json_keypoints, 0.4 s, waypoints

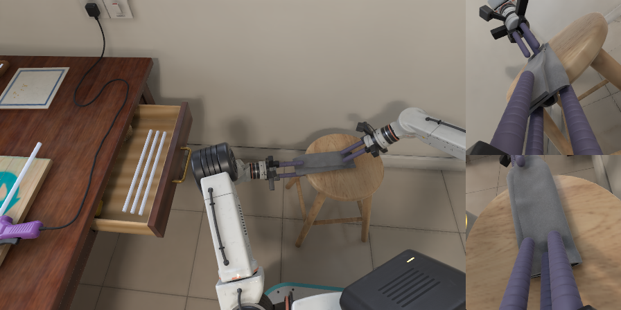R 663 -54 476, -13 70 -70, 79 50 36, 22. L 626 109 447, 18 -98 0, -85 -15 -50, 39. Camera -5 210 1460, 55 13 -83, 12 -99 -8
{"right": {"points": [678.0, -138.0, 560.1, 646.2, -63.9, 468.8, 679.3, -43.2, 483.7]}, "left": {"points": [604.6, 227.1, 447.8, 600.7, 104.6, 432.7, 650.8, 113.5, 461.9]}}

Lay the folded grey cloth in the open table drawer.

{"right": {"points": [677.9, -137.7, 559.5, 646.0, -63.6, 468.2, 679.2, -42.8, 483.1]}, "left": {"points": [606.5, 226.8, 456.8, 606.5, 105.0, 443.9, 649.0, 112.5, 468.7]}}
